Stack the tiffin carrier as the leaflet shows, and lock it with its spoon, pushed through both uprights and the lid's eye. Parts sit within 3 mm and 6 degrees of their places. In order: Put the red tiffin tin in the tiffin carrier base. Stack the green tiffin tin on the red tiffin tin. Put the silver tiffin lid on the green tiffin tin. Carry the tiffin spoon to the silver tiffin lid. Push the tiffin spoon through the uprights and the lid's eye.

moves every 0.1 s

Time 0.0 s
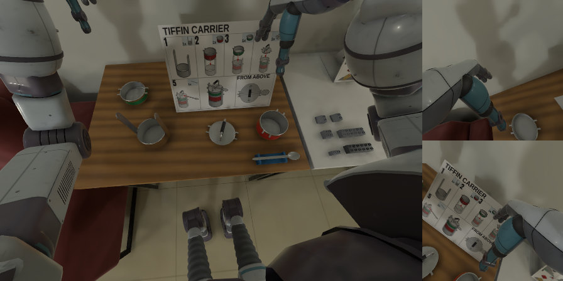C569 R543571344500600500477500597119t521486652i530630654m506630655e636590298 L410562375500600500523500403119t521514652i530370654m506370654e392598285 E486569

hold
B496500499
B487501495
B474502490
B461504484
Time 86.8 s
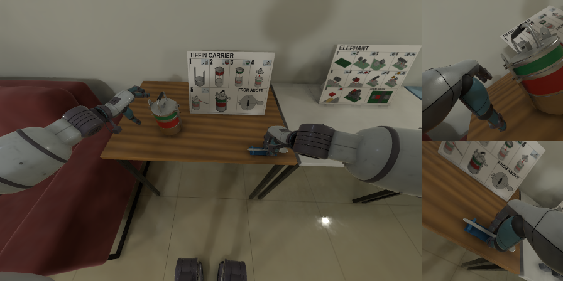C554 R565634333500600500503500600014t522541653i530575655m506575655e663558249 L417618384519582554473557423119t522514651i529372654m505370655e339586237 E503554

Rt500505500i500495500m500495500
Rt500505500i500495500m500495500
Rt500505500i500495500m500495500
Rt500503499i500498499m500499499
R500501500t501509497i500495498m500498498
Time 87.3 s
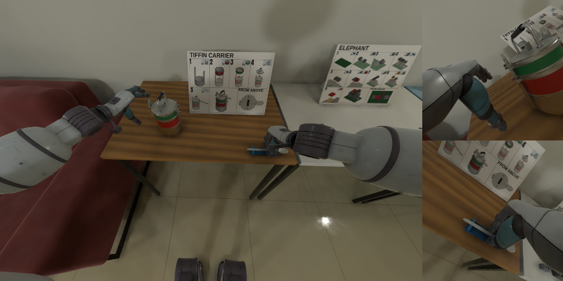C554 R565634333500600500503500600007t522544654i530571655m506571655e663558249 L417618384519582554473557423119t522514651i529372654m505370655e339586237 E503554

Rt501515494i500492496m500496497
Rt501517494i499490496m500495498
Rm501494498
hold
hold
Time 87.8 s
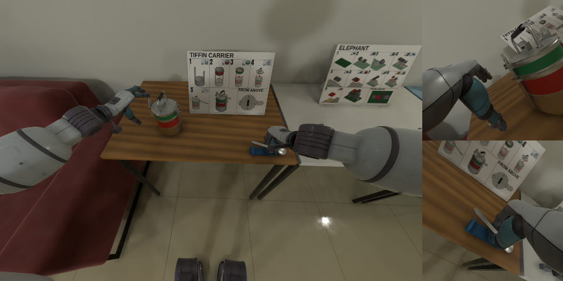C554 R565634333500600500503500600000t521553651i529567653m506566652e663558249 L417618384519582554473557423119t522514651i529372654m505370655e339586237 E503554

hold
Rt501506498i500495499m499500500
Rt500495503i501502502m499501502
Rt500497503i501500502m500499502
Rt500499502i500497501
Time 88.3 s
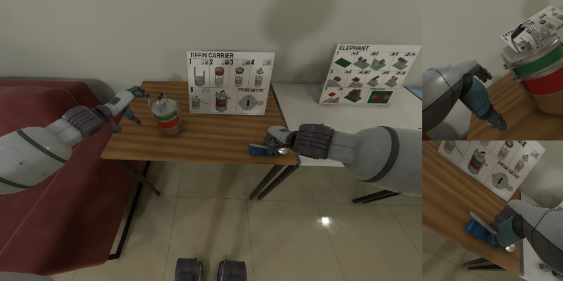C554 R565634333500600500503500600000t521550653i530568655m506566654e663558249 L417618384519582554473557423119t522514651i529372654m505370655e339586237 E503554

Rt501500500i500499500m501500500
Rt501507498i500495498m500498499
Rt502513495i500493497m500496498
Rt502516494i499491496m500495498
Ri499491496
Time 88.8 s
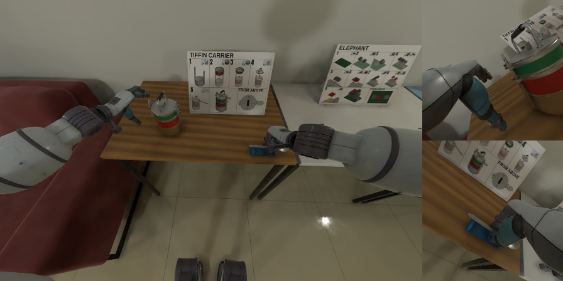C554 R565634333500600500503500600000t521554652i530566654m506564653e663558249 L417618384519582554473557423119t522514651i529372654m505370655e339586237 E503554

Ri499491496
hold
hold
hold
hold
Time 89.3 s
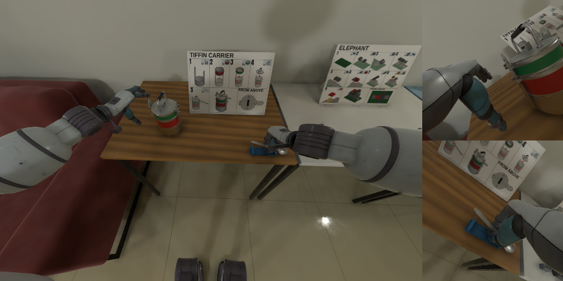C554 R565634333500600500503500600000t521554652i529566654m506564653e663558249 L417618384519582554473557423119t522514651i529372654m505370655e339586237 E503554

hold
hold
hold
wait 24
Rt502512495
hold
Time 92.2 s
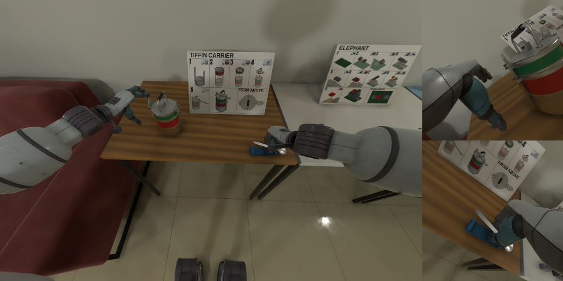C554 R565634333500600500503500600000t521554652i529566654m506564653e663558249 L417618384519582554473557423119t522514651i529372654m505370655e339586237 E503554

hold
Rt503513496
hold
hold
hold
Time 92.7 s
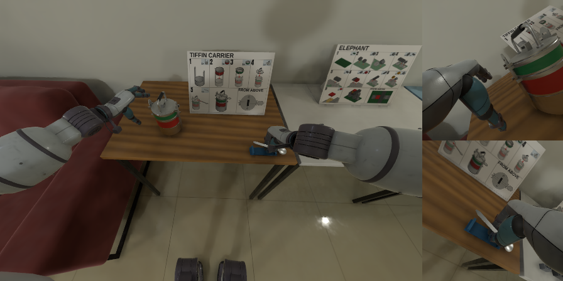C554 R565634333500600500503500600000t521554652i529566654m506564654e663558249 L417618384519582554473557423119t522514651i529372654m505370655e339586237 E503554

Rm500497498
Ri500490496
hold
hold
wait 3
Rt502508497i499494498m500500499
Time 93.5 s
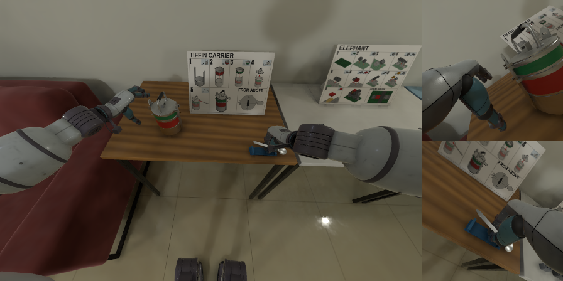C554 R565634333500600500503500600000t521554652i530566654m506564653e663558249 L417618384519582554473557423119t522514651i529372654m505370655e339586237 E503554

Rt501496500i499503500m500507501
Rt501486501i500510500m500508500
Rt501484501i500511500m500509500
Ri500508501m500509501
hold
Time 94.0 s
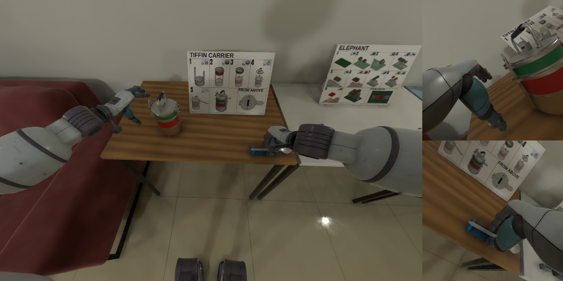C554 R565634333500600500503500600016t522540653i530577654m506575653e663558249 L417618384519582554473557423119t522514651i529372654m505370655e339586237 E503554

hold
hold
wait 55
R500499499501500500500
R500498499503499500500
R500498499504499500500
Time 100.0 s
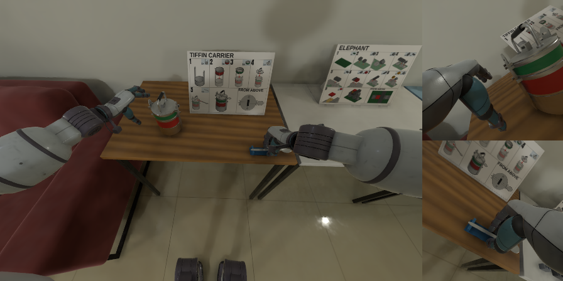C554 R565634333500600502502498600020t522538653i530578655m506578654e664558248 L417618384519582554473557423119t522514651i529372654m505370655e339586237 E503554

R500499500504499500500
hold
hold
hold
R500500500
R500499500
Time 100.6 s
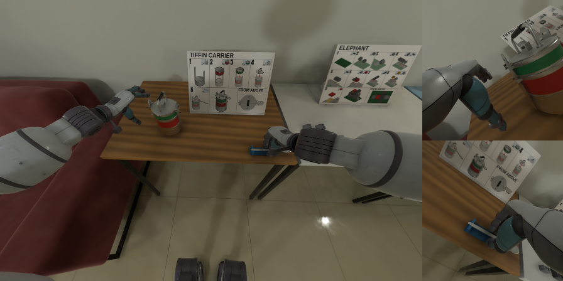C554 R565634333500600505502495600020t522538653i530578655m506578654e664558247 L417618384519582554473557423119t522514651i529372654m505370655e339586237 E503554

hold
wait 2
Rt500502500i500496499m500498500
Rt500505500i500494499m500495500
Ri500494500
Rt500504500m500495500
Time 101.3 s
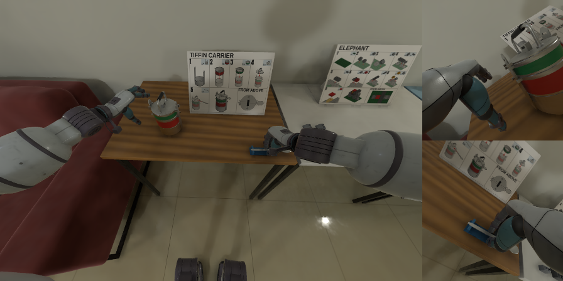C554 R565633334500600505502495600011t522542653i530573654m506574654e664558247 L417618384519582554473557423119t522514651i529372654m505370655e339586237 E503554

Rt500504500i500496500m500495500
Ri500494500m500495500
Rt500501500i500498500m500500499
Rt500504499i500497499m500500499
Rt500509497i500496497m500499498
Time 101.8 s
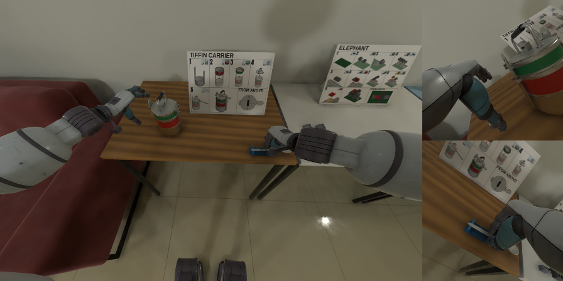C554 R565633334500600505502495600008t522543654i530570655m506571654e664558247 L417618384519582554473558423119t522514651i529372654m505370655e339586237 E503554

Rm500498499
Rt501509497i500494498m500496499
Rt501508498
hold
hold
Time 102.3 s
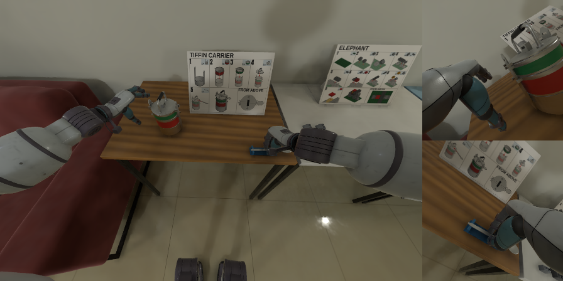C554 R565633334500600505502495600006t522544653i530570655m506571654e664558247 L417618384519582554473557423119t522514651i529372654m505370655e339586237 E503554

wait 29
R498499500
R497498500
R495498501
R494498501
R493499501
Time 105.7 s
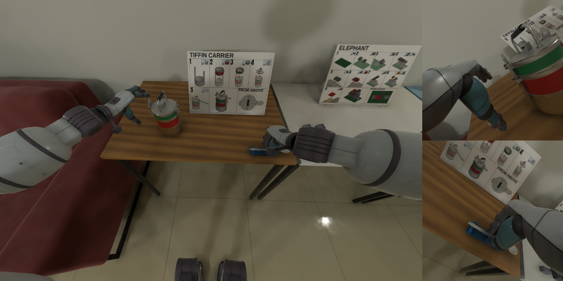C554 R564633334500600505502495600006t522544653i530570655m506570654e663559249 L417618384519582554473557423119t522514651i529372654m505370655e339586237 E503554

R493499501
R493500500
R494500500
Rt502509497m500498499
hold
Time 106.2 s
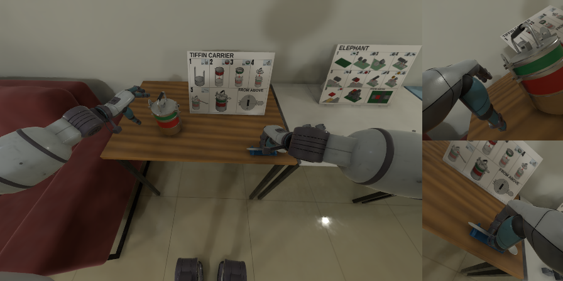C554 R561633334500600505502495600006t522544653i530570655m506570654e662560252 L417618384519582554473557423119t522514651i529372654m505370655e339586237 E503554

hold
hold
hold
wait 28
Rt500508498m501497499
hold
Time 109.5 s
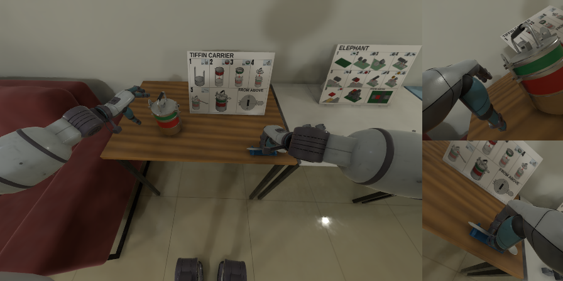C554 R561633334500600505502495600006t522544653i530570655m506571654e662560252 L417618384519582554473557423119t522514651i529372654m505370655e339586237 E503554

hold
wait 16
Rt502509498
hold
R498500500
R497500500
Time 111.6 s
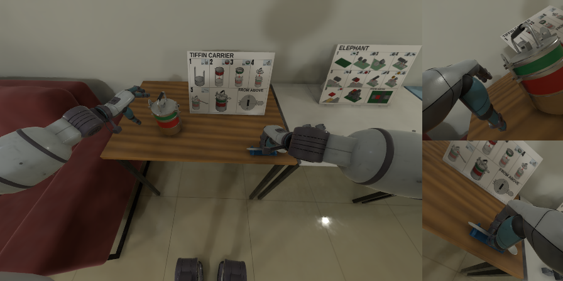C554 R560633334500600505502495600006t522544653i530570655m506571655e662560252 L417618384519582554473557423119t522514651i529372654m505370655e339586237 E503554

R496501501
R497501501
R497501501
R497500500
R497500500
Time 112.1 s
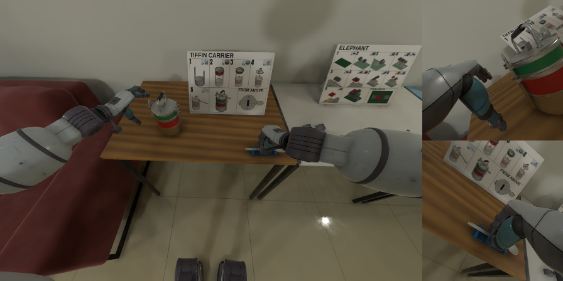C554 R559633334500600505502495600006t522544653i530570655m506571655e661561253 L417618384519582554473557423119t522514651i529372654m505370655e339586237 E503554

R497500500
hold
hold
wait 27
Rt500505498i500497499m500499499
R500501500t500501500i500499500m500499500
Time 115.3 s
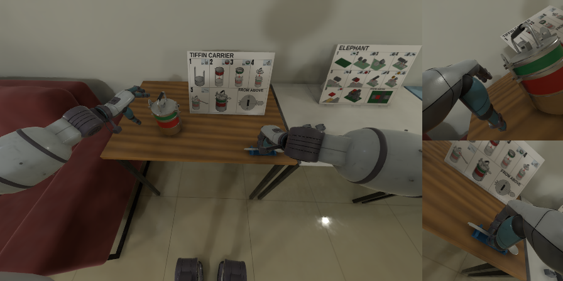C554 R558633334500600505502495600006t522544653i530570655m506571654e661562254 L417618384519582554473557423119t522514651i529372654m505370655e339586237 E503554

Rt500499500i500501500m500501500
hold
Rt500499500i500501500m500501500
Ri500501500m500502500
R502500501t500496500i500504500m500504500
R504499501t500495500i500506500m500506500
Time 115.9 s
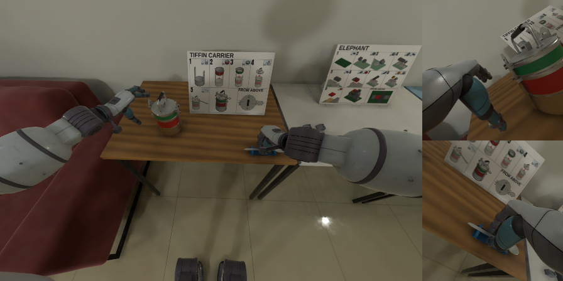C554 R558633334500600505502495600012t522541654i530572655m506573655e661562254 L417618384519582554473557423119t522514651i529372654m505370655e339586237 E503554

R507500500t500496500
R508500499t500499500
R508501499
R508500499m499500500
R508500499t499500500e504492494
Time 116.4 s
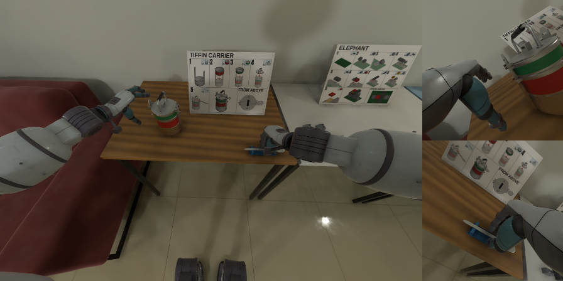C554 R562633334500600505502495600020t522538654i530578655m506578655e663560250 L417618384519582554473558423119t522514651i529372654m505370655e339586237 E503554

R508500500
R507500500
R505501500
R503500500
hold
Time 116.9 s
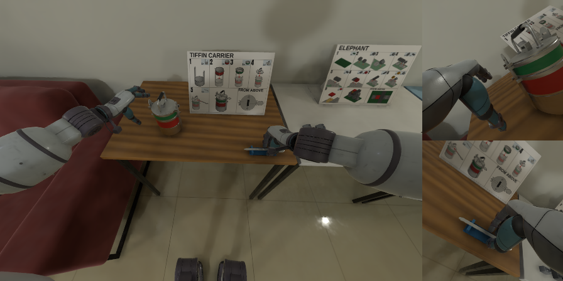C554 R565633334500600505502495600020t521538654i530578655m505578655e664558248 L417618384519582554473558423119t522514651i529372654m505370655e339586237 E503554

hold
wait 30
Rt500505500i500495500m500496500
R500501500t500506500i500493500m500495500
Rt500506500i500493500m500494500
Rt500506500i500493500m500494500
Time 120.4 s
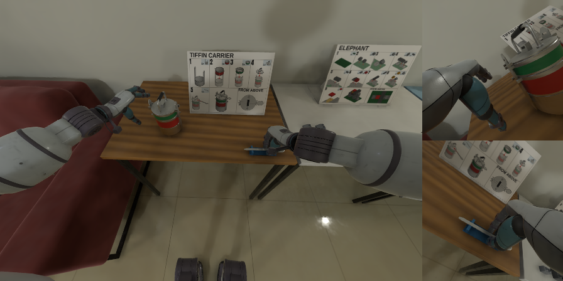C554 R565634334500600505502495600011t521542654i530572655m505574655e664558248 L417618384519582554473557423119t522514651i529372654m505370655e339586237 E503554

Rt500501500i500497500m500494500
Rt500502499i500496499m500499500
Rt501507498i499495498m501499499
Rt501511496i499494497m501499498
Rt501511497i500494498
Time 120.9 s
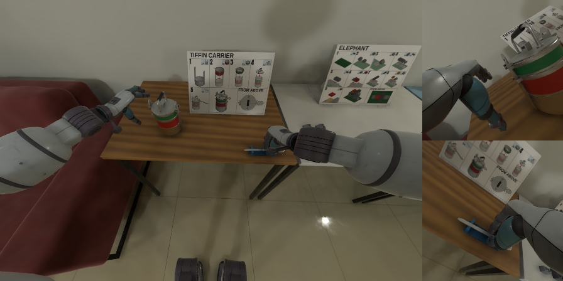C554 R565634334500600505502495600006t521543654i530569655m506571655e664558248 L417618384519582554473557423119t522514651i529372654m505370655e339586237 E503554

Rm500497499
Ri500493498m500497499
hold
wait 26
Rt502509497m500496498
Rt502510497
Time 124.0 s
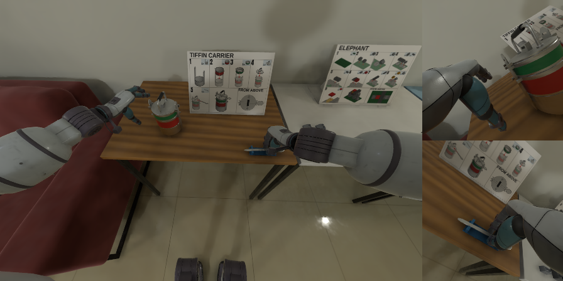C554 R565634334500600505502495600006t521544653i530569655m506571655e664558248 L417618384519582554473557423119t522514651i529372654m505370655e339586237 E503554

Rt503514496i499490497m500495498
Ri499490496
hold
Rt502514496
R500499500
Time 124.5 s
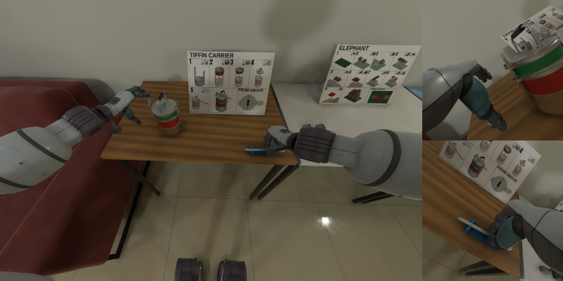C554 R565634334500600505502495600005t522544653i529569655m506570654e664558248 L417618384519582554473557423119t522514651i529372654m505370655e339586237 E503554

R500498500
R500497500
R500497500
R500497500
R500497500
